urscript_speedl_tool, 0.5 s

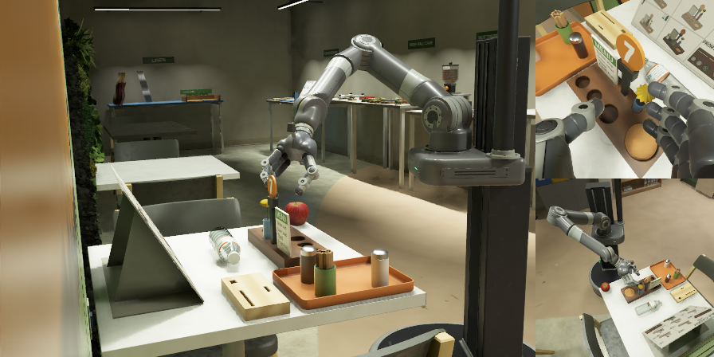R 40 311 1537, -30 71 -64, -91 -1 41, 58, tips 0 -42 176, 30 39 178, 0 40 178, -30 39 178. Base. Camera 1214, -1 18 98, 100 3 0

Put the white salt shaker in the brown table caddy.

speedl(in_tool([0.007, -0.185, 0.038, -0.03, -0.03, 0.03]), a=5)
rq_move(157)
set_thumb([0.000, 0.000, 0.000])
set_index([0.000, 0.000, 0.000])
set_middle([0.000, 0.000, 0.000])
set_ring([0.000, 0.000, 0.000])
set_base([0.000, 0.000, 0.000])
